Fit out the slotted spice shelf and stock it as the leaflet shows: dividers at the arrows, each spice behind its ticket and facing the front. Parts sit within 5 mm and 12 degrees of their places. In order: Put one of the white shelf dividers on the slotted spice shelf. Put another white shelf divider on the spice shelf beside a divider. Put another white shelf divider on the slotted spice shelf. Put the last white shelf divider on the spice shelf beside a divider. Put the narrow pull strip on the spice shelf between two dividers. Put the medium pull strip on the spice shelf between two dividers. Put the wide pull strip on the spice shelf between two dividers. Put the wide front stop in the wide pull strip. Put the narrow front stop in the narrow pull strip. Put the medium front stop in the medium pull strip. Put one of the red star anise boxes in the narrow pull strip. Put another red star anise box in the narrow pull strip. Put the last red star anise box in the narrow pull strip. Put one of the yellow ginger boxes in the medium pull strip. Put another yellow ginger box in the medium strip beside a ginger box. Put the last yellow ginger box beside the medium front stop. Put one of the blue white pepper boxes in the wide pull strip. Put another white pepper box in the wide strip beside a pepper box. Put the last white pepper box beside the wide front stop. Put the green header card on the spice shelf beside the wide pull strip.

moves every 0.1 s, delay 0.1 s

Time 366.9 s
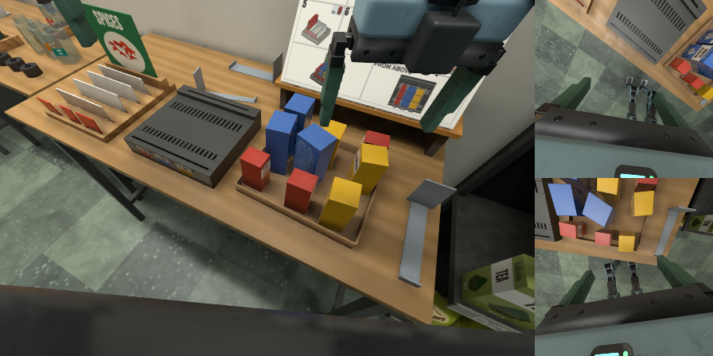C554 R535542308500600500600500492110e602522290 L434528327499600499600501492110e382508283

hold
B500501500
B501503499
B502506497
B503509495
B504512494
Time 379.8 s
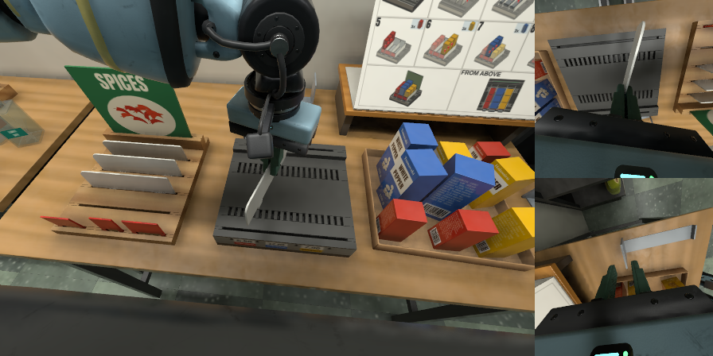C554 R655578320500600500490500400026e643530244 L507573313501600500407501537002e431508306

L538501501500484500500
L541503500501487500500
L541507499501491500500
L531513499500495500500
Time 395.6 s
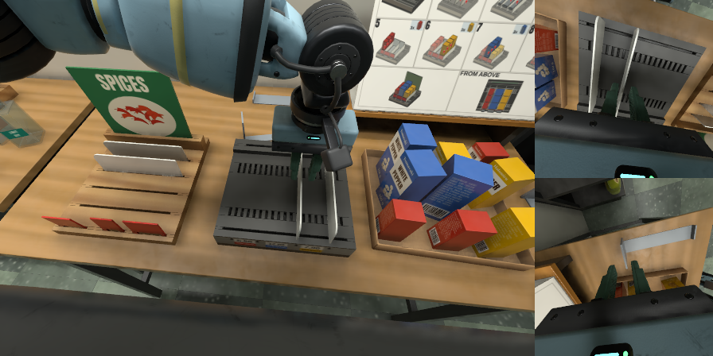C554 R655579320500600500490500400026e643530244 L519579315501600500400501509020e443510307

hold
L496496501500500500503e496494498
L491492501501501499508
L484487502501502499500
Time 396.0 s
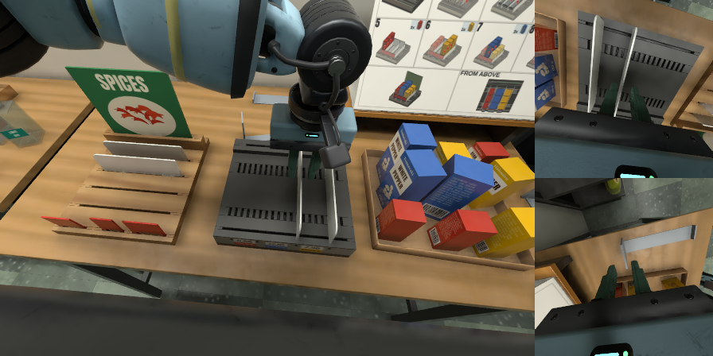C554 R655578320500600500490500400026e642530244 L518578315501600501400501509028e442509307

L478485503500504500500
L474490505500509500500
L472498507500514500500
L471502507500517501500
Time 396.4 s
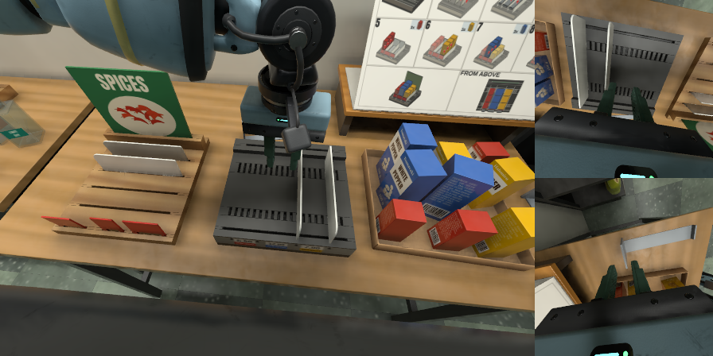C554 R655578320500600500490500400026e642530244 L508573317503600501402502520028e433507306

L472502507500518501500
L472501507500518500500
L471501507500517500500
L471502508500517500500
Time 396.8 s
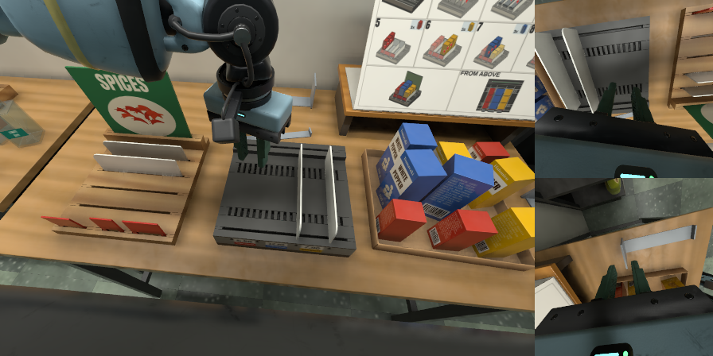C554 R655578320500600500490500400026e642530244 L496574320502600501411502546028e421509305

L472502508500518500500
L472502507500518500500e476503493
L472501507500518501500
L472501508500518501500
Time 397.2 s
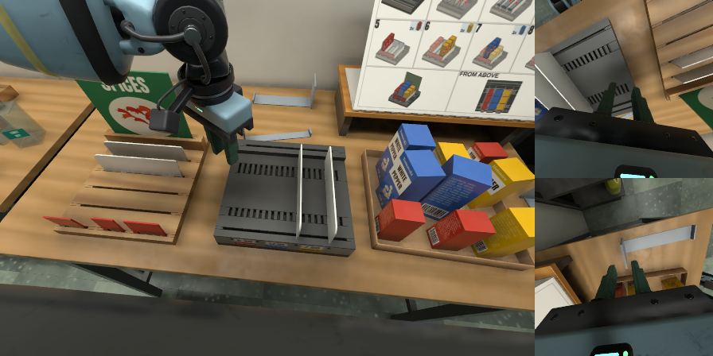C554 R655579321500600500490500400026e642531244 L483576323503600500427502568028e409513303

L472503507500517500500
L472501508500517500500
L472502508500518500500
L472502508500518500500
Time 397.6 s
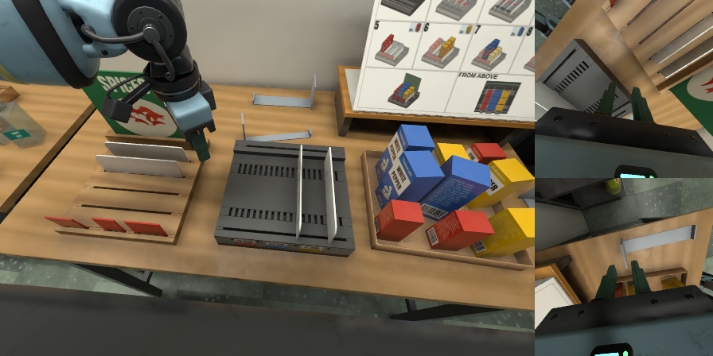C554 R655580321500600500490500400026e643530244 L470577327502600500448502585028e399516299

L472501507500517500500
L472501507500517500500
L471502507500518501500
L471502507500518501500
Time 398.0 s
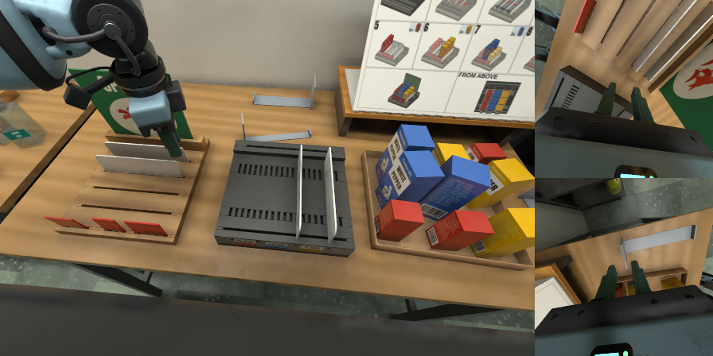C554 R655580321500600500490500400026e642530244 L458577330502600499473502596028e390519294

L471502507500517500500
L469503508500517500500
L466506508500517500500e483505485
L462512507500513500500
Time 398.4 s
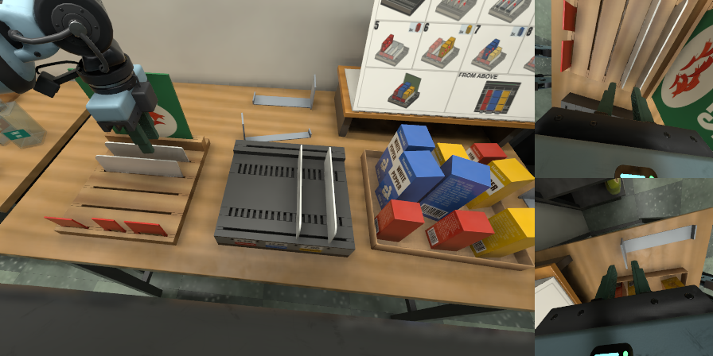C554 R655580321500600500490500400026e642530244 L444578333502600498499502600028e382523289

L462518505500508500500
L472524503
L484528501
L493527501
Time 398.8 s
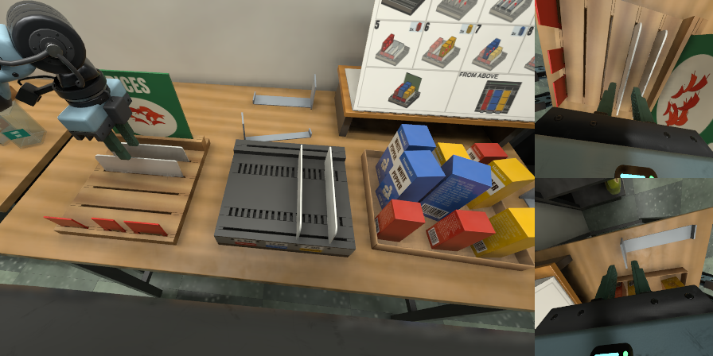C554 R655579321500600500490500400026e643530244 L430587335502600498509502600028e375527282

L499523500
L500518500
L501514500
hold
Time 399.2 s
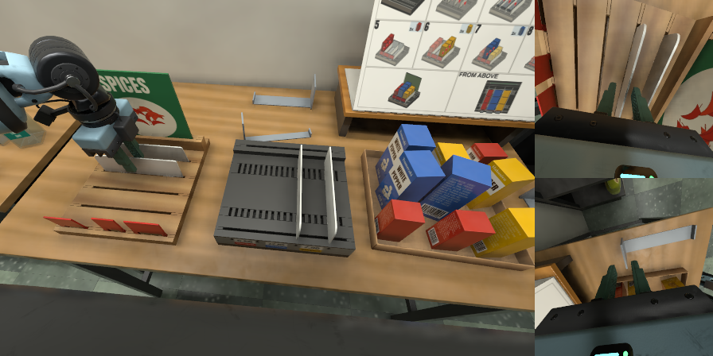C554 R655579321500600500490500400026e643530244 L429597335502600498509502600028e374531282

L500502500
hold
L500500500500500500472
hold
hold
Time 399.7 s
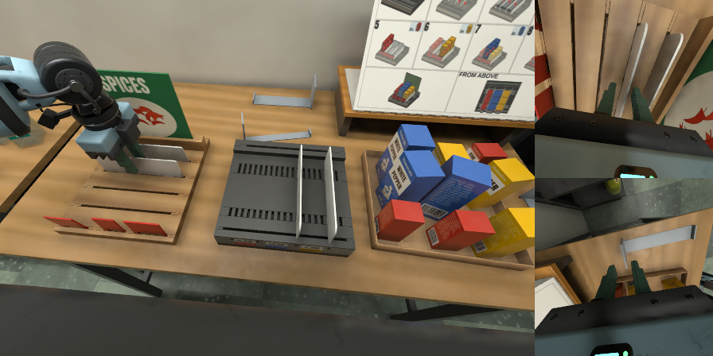C554 R655579321500600500490500400026e642530244 L429598335502600498509502600024e374532282

hold
hold
hold
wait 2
L500495500
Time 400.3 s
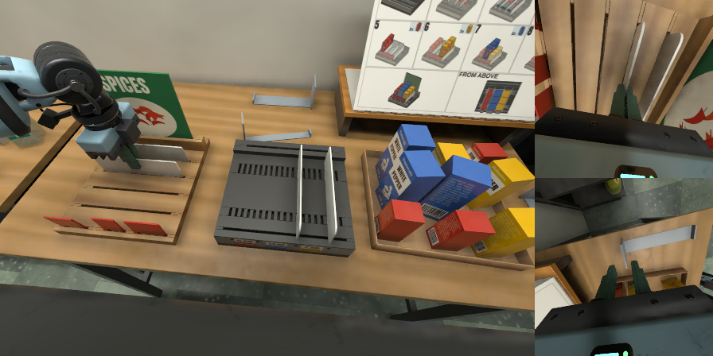C554 R655579321500600500490500400026e642530244 L429598335502600498509502600002e375532282

L500490500
L500486500
L501482500
L502475500
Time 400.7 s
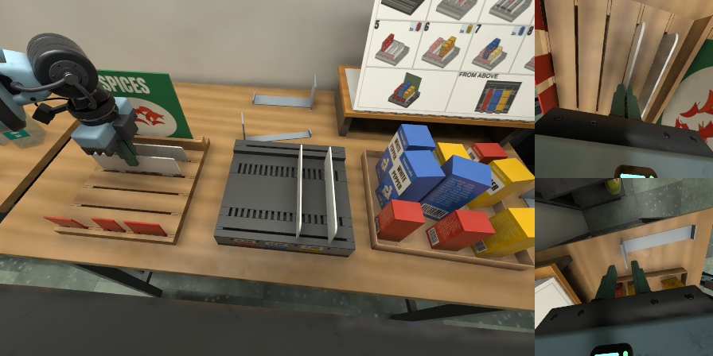C554 R655579321500600500490500400026e642530244 L429594335502600498509502600002e374531281

L503468500
L506461499500499500500
L511459498500496500500e506482503
L517468496500490500500
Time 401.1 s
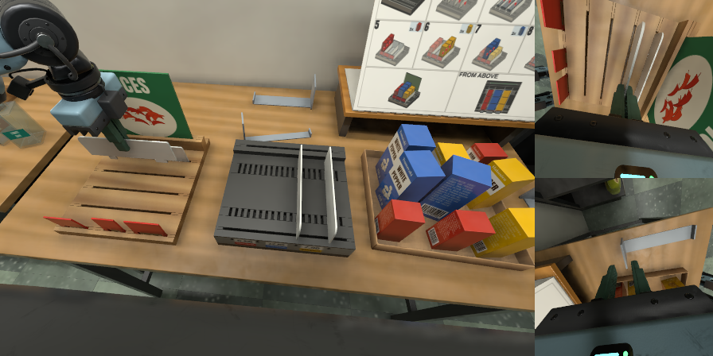C554 R655579321500600500490500400026e643530244 L431580335502600499509501600002e375526281

L521481494500485500500
L523491494500484500500
L523498494499483500500
L523500493500483500500
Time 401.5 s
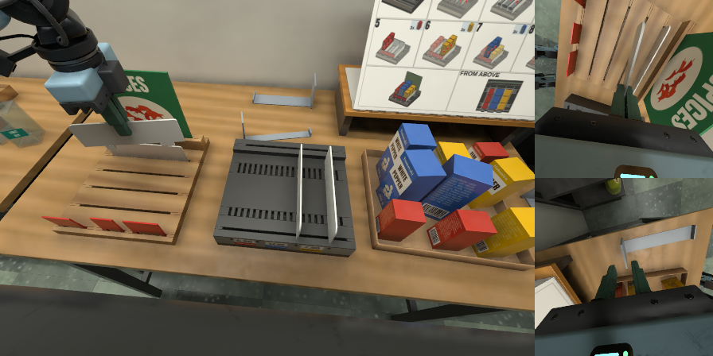C554 R655578320500600500490500400026e642530244 L439570332502600499489501599002e379520284

L523500493500483500500
L522499493500483500500
L522500493500483500500
L523500493500483499500
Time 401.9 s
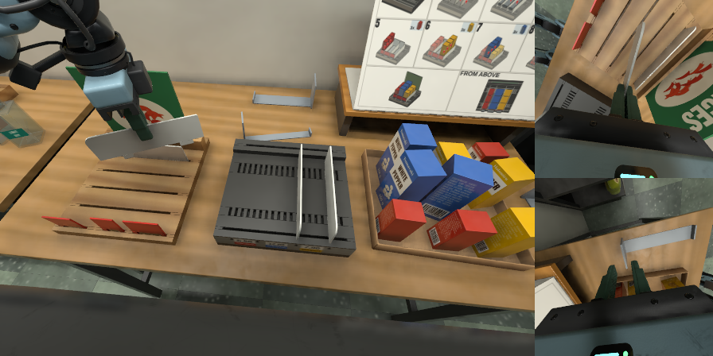C554 R655579320500600500490500400026e642530244 L450570329502600499463501593002e384518289

L523500493500483499500e513492509
L523500494500483500500
L523500494500482500500
L523502493499482500500
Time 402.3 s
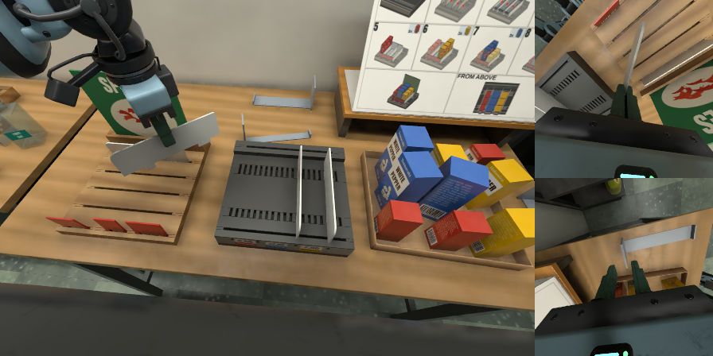C554 R655580321500600500490500400026e642530245 L460571327502600500440501580002e390517293

L523499493500483500500
L522499493500483500500
L523499493500483500500
L523500494500483500500e518492507
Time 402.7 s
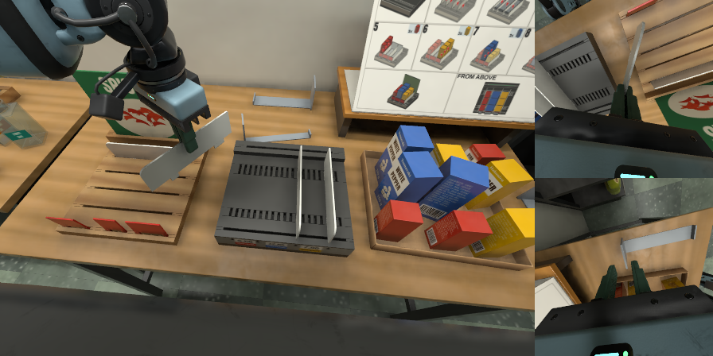C554 R655581321500600500490500400026e642530245 L470571324502600500421501561002e397515298

L523500494500483500500
L522499494500483500500
L523499494500483499500
L523501493500483499500
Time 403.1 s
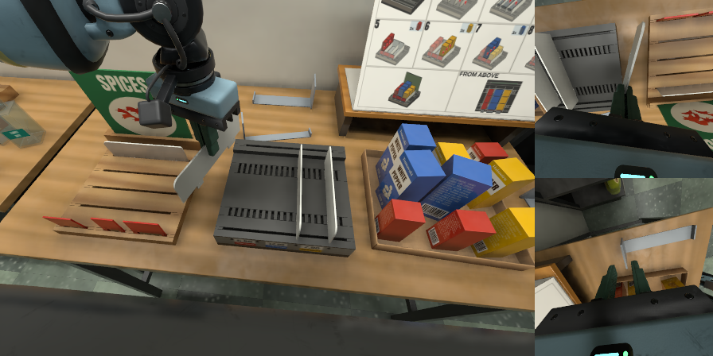C554 R655579321500600500490500400026e642530244 L480570321502600501408501538002e405511300

L525501493500483500500
L531504494500486500500
L536510494500490500500e534497509
L529518496501494500500
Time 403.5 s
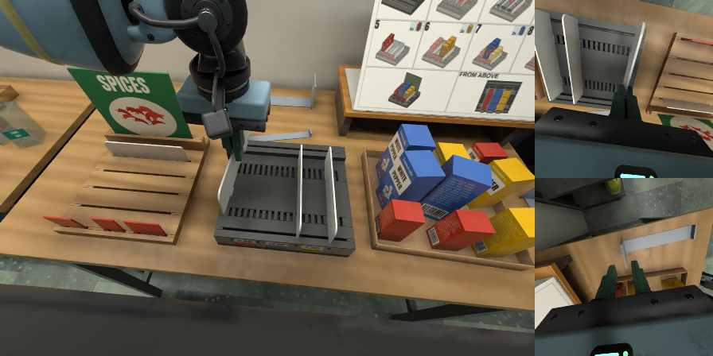C554 R655579321500600500490500400026e643530244 L492571319502600501401502515002e416509304

L518523498
L508524499
L503523500
L500518500
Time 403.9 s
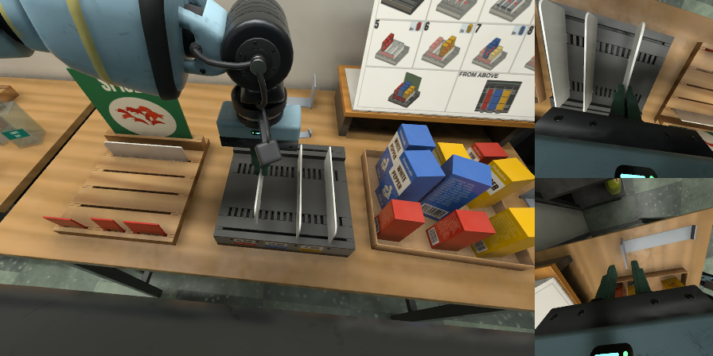C554 R655579321500600500490500400026e642530244 L501580317502600502400501509002e425512307

L500512500
L500506500
hold
hold
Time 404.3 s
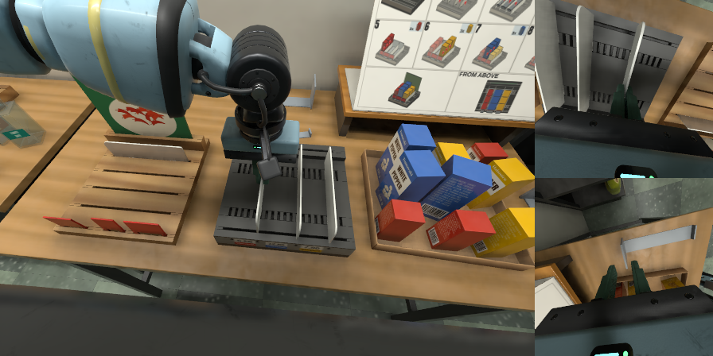C554 R655579321500600500490500400026e642530244 L501586317502600502400502509002e425515308

L500500500
hold
L500502500
L500504500
L500505500
L500505500
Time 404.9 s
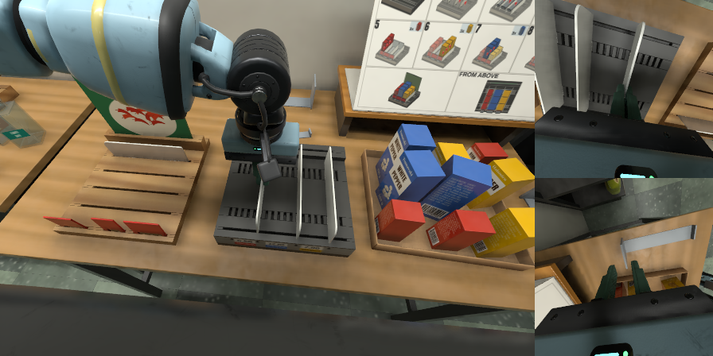C554 R655579321500600500490500400026e643530244 L501587317502600502400502509002e425516308

L500505500
L500505500
L500505500
L500504500
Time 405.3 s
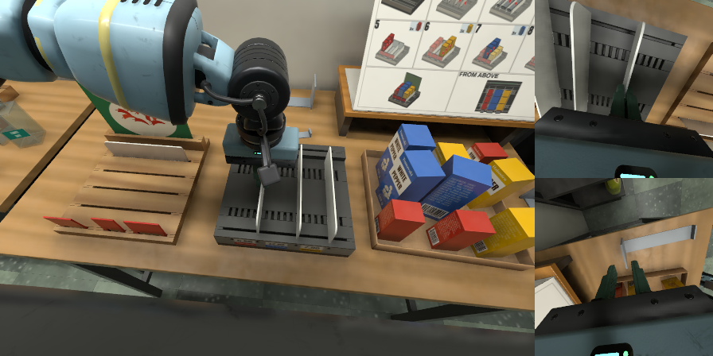C554 R655579321500600500490500400026e643530244 L501589317502600502400502509002e425517308

L500503500
hold
hold
L500500500
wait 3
L500500500500500500516
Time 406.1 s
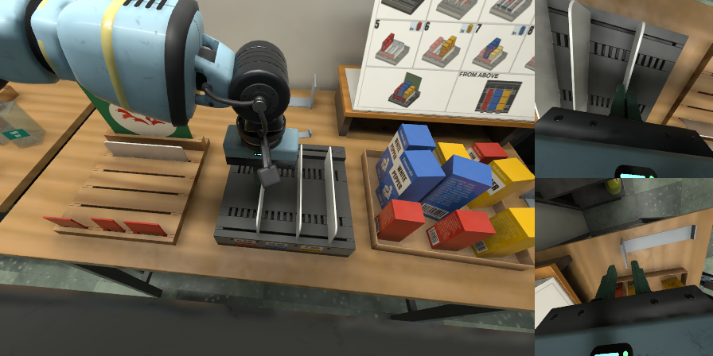C554 R655579321500600500490500400026e642530244 L501590317502600502400502509002e426517308

hold
hold
hold
L500499500
L500496500
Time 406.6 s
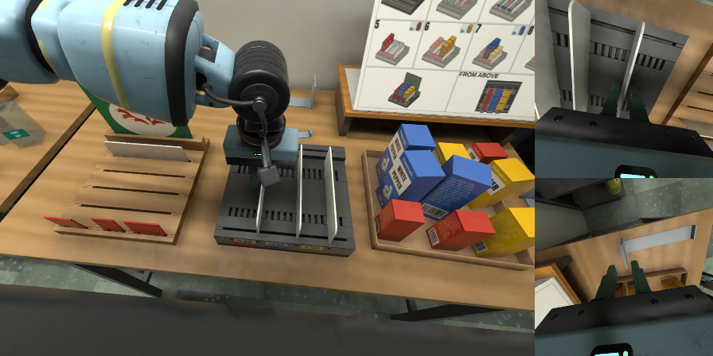C554 R655579321500600500490500400026e642530244 L501590317502600502400502509018e426517308

L500490500
L500484500
L500482500
L500485500
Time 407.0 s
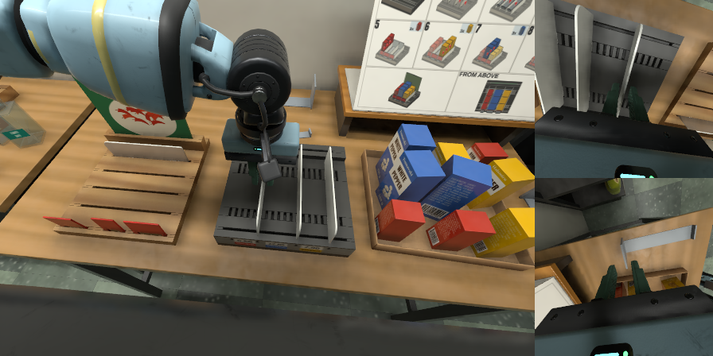C554 R655579321500600500490500400026e643530244 L501586317502600502400502510018e425515308

L500490500
L500495500
hold
hold
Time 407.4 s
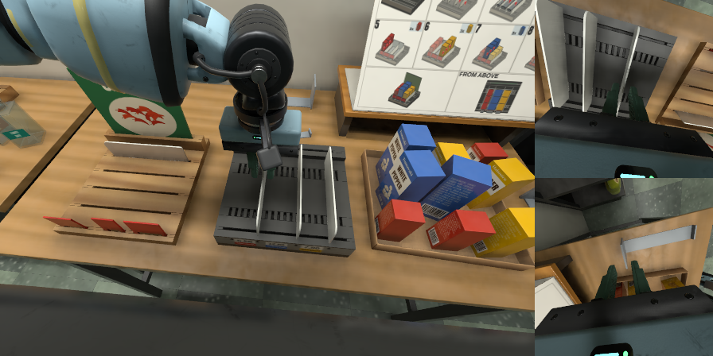C554 R655579321500600500490500400026e642530244 L501581317502600502400502510018e425513307

L498498500499502500500
L497495500498504500500
L495492500497506501500
L494489500496508501500
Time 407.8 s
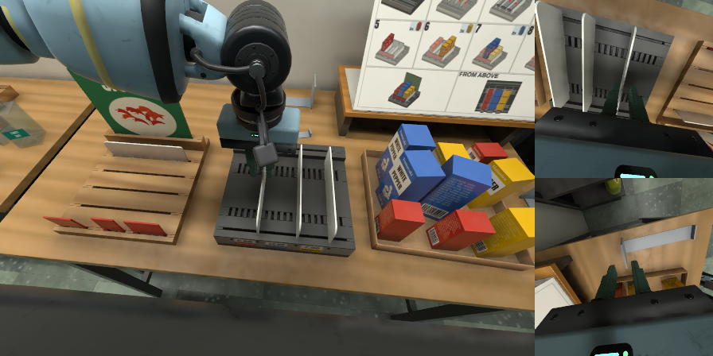C554 R655579321500600500490500400026e642530244 L501580317502600500401502512018e424513307

L492488501494511501500
L490489502493513501504
L488495505494515502500
L487500507494516503500
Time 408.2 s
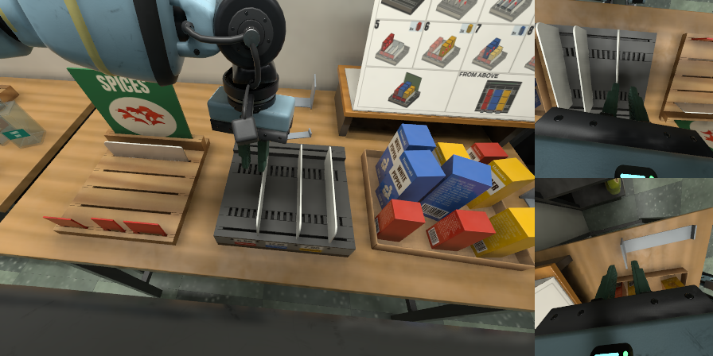C554 R655579321500600500490500400026e642530244 L497575317500600492404502528018e422513307

L486502508494516503500
L486502509494516503500
L486502510495515503500
L486503510495515504500
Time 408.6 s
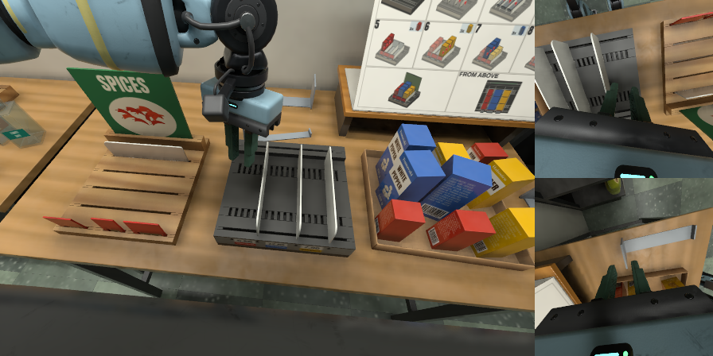C554 R655579321500600500490500400026e642530244 L491575321493598484414502550022e422516307

L486503510495516504500
L486503510496516504500
L486503510496516505500e505499501
Re500500499 L486502510496516505500
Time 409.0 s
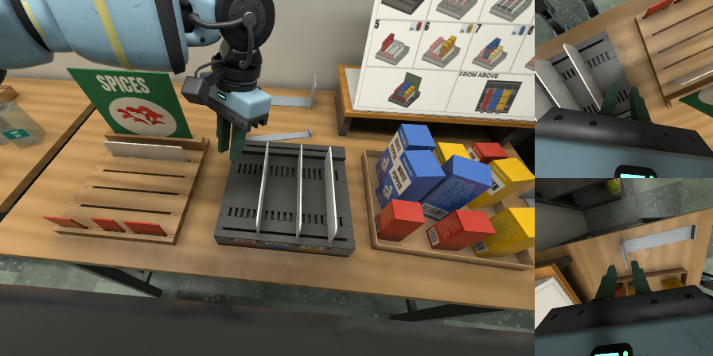C554 R655579321500600500490500400026e642530244 L485577325483596480428502570022e423518308

L486503510496516505500e506494500
Re500504500 L485505510497516505504e507490499
L486499513498516505500
L485505511497516506500e507496500
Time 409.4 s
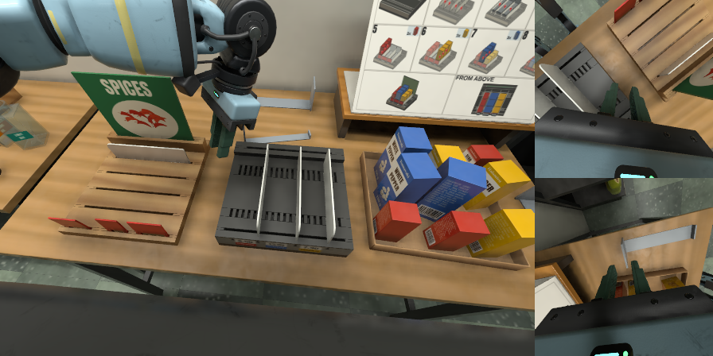C554 R655581322500600501490501400026e642531245 L479579330471594481447501585026e426517308

L487499513498516506500e508486497
L486502512498516506500e508488497
L486503511498516506500
L486501512499516506500
